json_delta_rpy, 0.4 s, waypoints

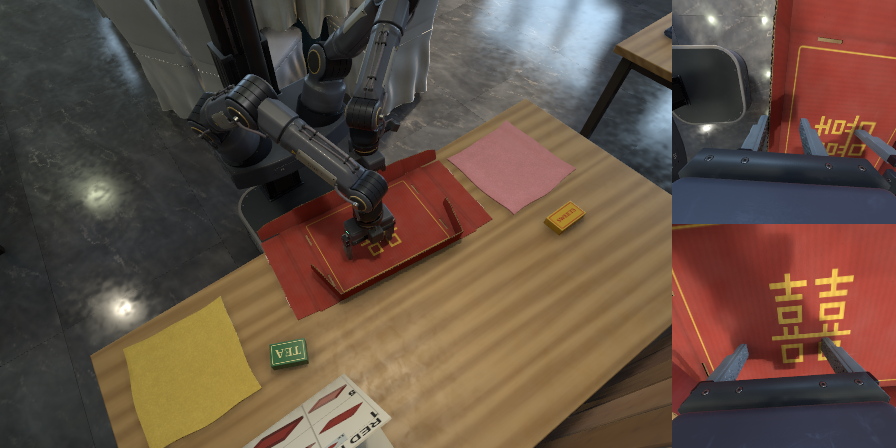R 600 -50 795, 0 0 -100, 12 99 0, 106. L 453 57 833, 7 -1 -100, 99 -11 7, 45. Base. Camera 1035 -358 1706, -49 25 -83, 56 83 -8

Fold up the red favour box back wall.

{"right": {"position": {"x": -0.9, "y": -1.0, "z": -12.6}, "rotation": {"roll": 0.1, "pitch": 0.3, "yaw": -0.4}}, "left": {"position": {"x": 21.8, "y": 7.4, "z": 4.3}, "rotation": {"roll": 0.2, "pitch": -0.9, "yaw": 0.0}, "grip": 0.40}}
